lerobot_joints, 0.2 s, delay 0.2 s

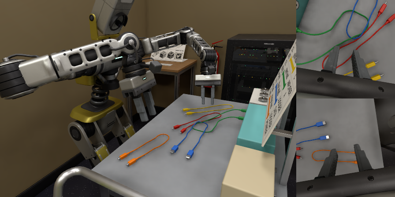R joints 103 67 -85 122 89 -91 55, 414 -263 1027, 29 0 -96, 0 -100 0, 36. L joints 108 45 -116 101 108 -52 -31, 487 132 936, 17 -38 -91, -98 -19 -10, 28. Torso joints 380. Base. Camera 701 -727 1292, -49 79 -37, 86 51 -3
{"right_j1.pos": 103.0, "right_j2.pos": 66.8, "right_j3.pos": -85.3, "right_j4.pos": 122.0, "right_j5.pos": 89.3, "right_j6.pos": -91.5, "right_j7.pos": 55.1, "right_grip.pos": 33, "left_j1.pos": 108.2, "left_j2.pos": 44.9, "left_j3.pos": -115.7, "left_j4.pos": 101.3, "left_j5.pos": 107.8, "left_j6.pos": -51.6, "left_j7.pos": -31.5, "left_grip.pos": 25, "t1.pos": 380.0, "forward.pos": 0.0, "left.pos": 0.0, "turn_left.pos": 0.0}

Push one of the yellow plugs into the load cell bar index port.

{"right_j1.pos": 103.1, "right_j2.pos": 66.8, "right_j3.pos": -85.3, "right_j4.pos": 122.0, "right_j5.pos": 89.3, "right_j6.pos": -91.5, "right_j7.pos": 55.1, "right_grip.pos": 33, "left_j1.pos": 106.0, "left_j2.pos": 45.5, "left_j3.pos": -112.5, "left_j4.pos": 101.0, "left_j5.pos": 112.1, "left_j6.pos": -58.9, "left_j7.pos": -48.2, "left_grip.pos": 25, "t1.pos": 380.2, "forward.pos": 0.0, "left.pos": 0.0, "turn_left.pos": 0.0}
